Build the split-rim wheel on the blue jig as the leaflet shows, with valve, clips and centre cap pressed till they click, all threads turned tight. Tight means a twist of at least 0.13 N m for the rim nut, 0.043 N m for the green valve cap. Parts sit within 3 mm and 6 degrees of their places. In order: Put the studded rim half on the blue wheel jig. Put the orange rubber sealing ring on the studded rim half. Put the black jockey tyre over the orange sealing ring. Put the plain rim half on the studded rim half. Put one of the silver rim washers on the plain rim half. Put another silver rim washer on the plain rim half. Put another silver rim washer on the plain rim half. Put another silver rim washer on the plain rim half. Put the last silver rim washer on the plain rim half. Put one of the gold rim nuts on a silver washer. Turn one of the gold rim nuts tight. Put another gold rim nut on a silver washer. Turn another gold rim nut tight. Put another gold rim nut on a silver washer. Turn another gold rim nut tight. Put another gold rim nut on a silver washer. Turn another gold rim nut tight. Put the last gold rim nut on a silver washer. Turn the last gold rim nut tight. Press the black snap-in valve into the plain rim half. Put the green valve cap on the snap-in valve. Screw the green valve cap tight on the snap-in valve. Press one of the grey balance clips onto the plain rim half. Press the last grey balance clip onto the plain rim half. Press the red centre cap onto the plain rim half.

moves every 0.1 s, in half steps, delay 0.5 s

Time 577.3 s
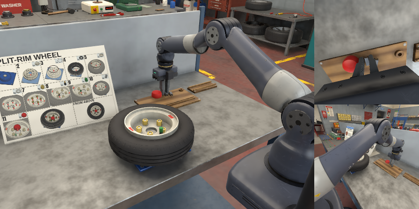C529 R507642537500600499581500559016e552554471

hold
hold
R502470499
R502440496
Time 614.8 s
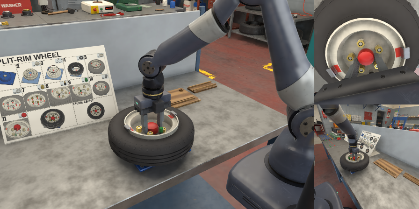C529 R495628440500600500585499553047e554512418

R502474499
R503446498
R506418498
R509404496500500500505
R512398483
R519404468500498500510
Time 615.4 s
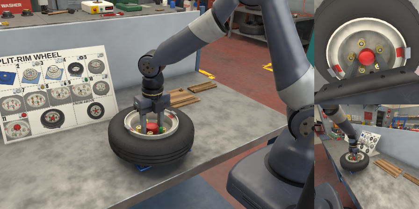C529 R495628440500600500585500553052e554512418

R529422453
R538444444499500498505
R534466452
R525482466
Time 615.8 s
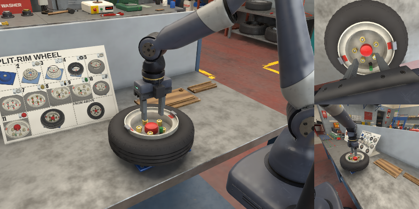C529 R495612439500600500585500553056e562507415

R514492485
R506498495500500500500
hold
hold
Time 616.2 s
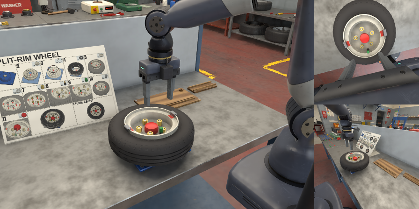C529 R502594428500600500584500554070e578500407

hold
hold
hold
hold
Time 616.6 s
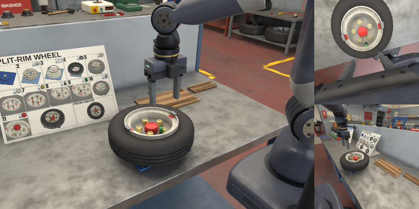C529 R504592425500600500584500554070e580500406

hold
hold
hold
hold
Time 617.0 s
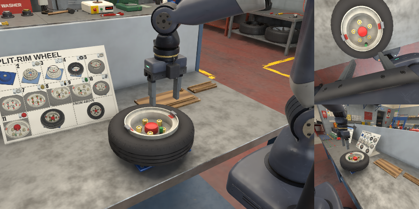C529 R504593425500600500584500554070e580500406

hold
hold
hold
hold
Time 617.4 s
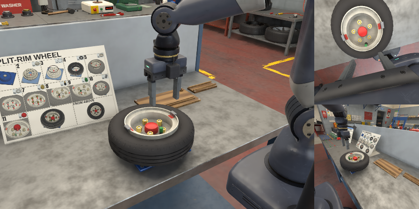C529 R504593425500600500584500554070e580500406

done
